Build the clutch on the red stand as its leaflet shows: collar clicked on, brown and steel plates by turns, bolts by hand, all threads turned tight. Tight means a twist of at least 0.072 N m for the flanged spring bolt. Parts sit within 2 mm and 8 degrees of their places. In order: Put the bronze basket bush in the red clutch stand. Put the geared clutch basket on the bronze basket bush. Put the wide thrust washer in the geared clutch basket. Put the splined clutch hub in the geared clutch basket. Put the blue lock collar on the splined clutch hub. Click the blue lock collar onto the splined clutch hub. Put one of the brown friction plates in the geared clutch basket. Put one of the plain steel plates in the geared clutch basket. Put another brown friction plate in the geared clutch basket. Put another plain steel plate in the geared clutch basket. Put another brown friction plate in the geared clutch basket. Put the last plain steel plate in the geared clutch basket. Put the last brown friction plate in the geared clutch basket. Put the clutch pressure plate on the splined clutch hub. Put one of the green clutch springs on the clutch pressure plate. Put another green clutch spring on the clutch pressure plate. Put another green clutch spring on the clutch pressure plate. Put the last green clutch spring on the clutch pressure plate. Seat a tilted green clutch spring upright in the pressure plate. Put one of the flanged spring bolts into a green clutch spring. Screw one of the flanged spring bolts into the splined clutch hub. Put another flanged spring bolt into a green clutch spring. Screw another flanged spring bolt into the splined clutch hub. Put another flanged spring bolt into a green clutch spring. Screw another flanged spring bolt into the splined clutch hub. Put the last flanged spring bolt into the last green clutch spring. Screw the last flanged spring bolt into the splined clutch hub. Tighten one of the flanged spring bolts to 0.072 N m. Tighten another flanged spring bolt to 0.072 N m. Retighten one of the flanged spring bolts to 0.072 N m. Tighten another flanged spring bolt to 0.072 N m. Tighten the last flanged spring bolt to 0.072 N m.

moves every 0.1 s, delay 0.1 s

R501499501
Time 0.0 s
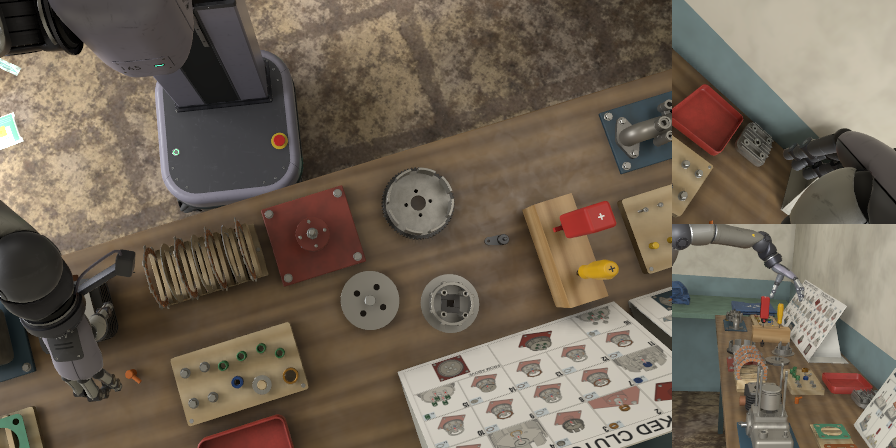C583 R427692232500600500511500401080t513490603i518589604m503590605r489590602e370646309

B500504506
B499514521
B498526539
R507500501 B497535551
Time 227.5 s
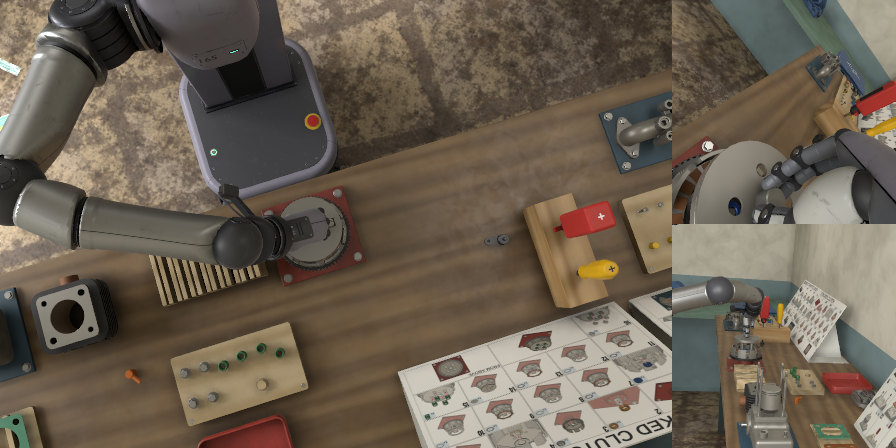C583 R488745277501600500595499531011t513526605i520548605m505552605r492536547e395687282

R500506501
R500507501499500500500
R501508501
R501510501
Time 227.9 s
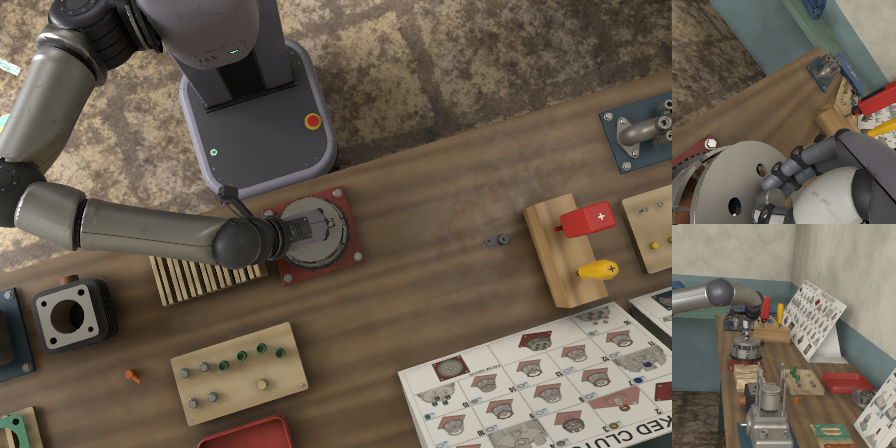C583 R487748277503600500595498531011t513526605i520548605m505552605r492536547e394689282

R501512501
R500513501
R500511501
R500509501
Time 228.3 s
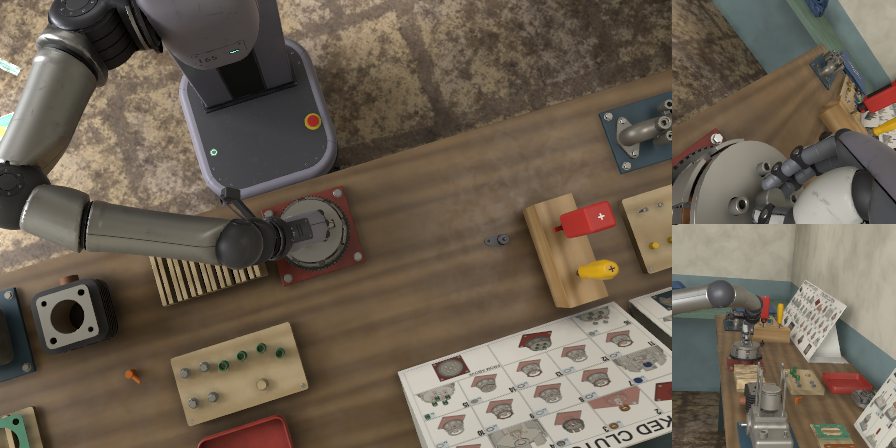C583 R487752277503600500595498531011t513526605i520548605m505552605r492536547e395690281

hold
R501503501
hold
hold
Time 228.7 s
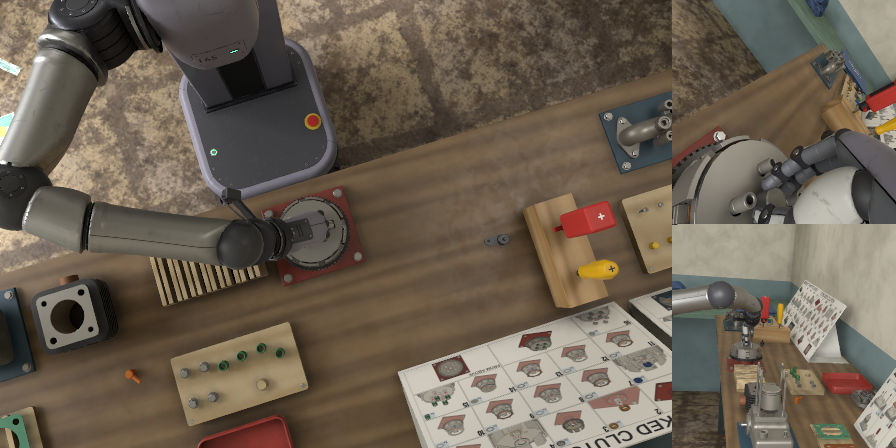C583 R488754277503600500595497531011t513526605i520548605m505552605r492536547e395691281

hold
R500492501
R500482501
R501471501
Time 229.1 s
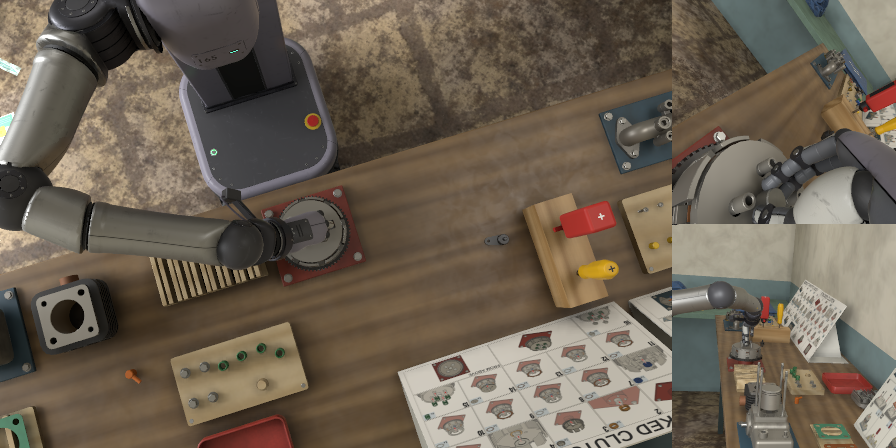C583 R487753277503600500595497531011t513526605i520548605m505552605r492536547e395691281

R501468501
R501476501
hold
R501495501
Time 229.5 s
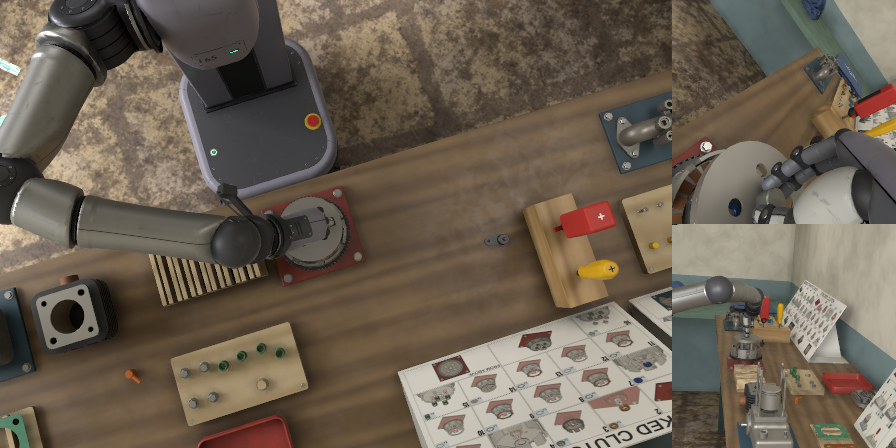C583 R488744277503600499595498531011t513526605i520548605m505552605r492536547e394687283

Re499504499
hold
hold
hold
